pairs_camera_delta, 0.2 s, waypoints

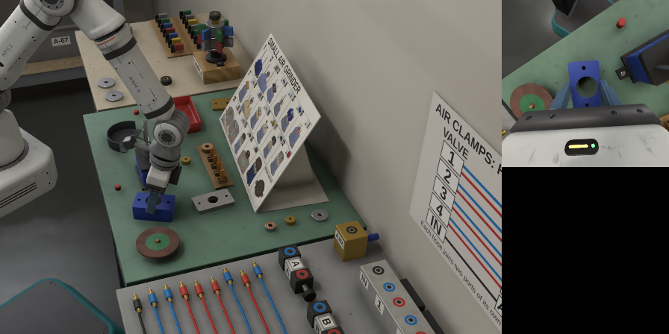R -234 79 1652, -26 74 62, 12 -61 78, 56. Base. Camera 1128, 1 -79 -62

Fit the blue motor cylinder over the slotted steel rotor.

position x=+0 y=-16 z=-12 rotation rx=+0.0 ry=+0.1 rz=-0.1 grip=-13 | base forward=+0 left=+0 turn_left=+0.0
